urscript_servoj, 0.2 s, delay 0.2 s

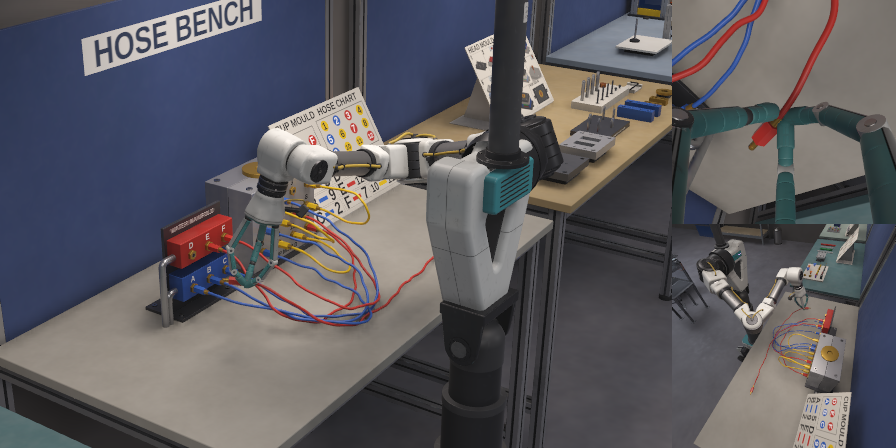R joints 67 25 -73 120 63 -94 -32, 512 59 144, 18 20 -96, -51 86 9, 1, tips 0 -11 197, 2 4 198, -4 4 195. Torso joints 426. Base. Camera -831 1565 1159, 54 -74 -40, -80 -60 0
servoj([1.1626, 0.4394, -1.2794, 2.0956, 1.1069, -1.6352, -0.5651])
rq_move(253)
set_thumb([0.000, -0.011, 0.197])
set_index([0.002, 0.004, 0.198])
set_middle([-0.004, 0.004, 0.195])
set_torso([0.426])
set_base([0.000, 0.000, 0.0000])

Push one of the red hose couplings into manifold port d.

servoj([1.1655, 0.4377, -1.2360, 2.0362, 1.0255, -1.6671, -0.3032])
rq_move(193)
set_thumb([0.000, 0.018, 0.185])
set_index([-0.032, -0.018, 0.176])
set_middle([0.024, -0.014, 0.180])
set_base([0.000, 0.000, 0.0002])
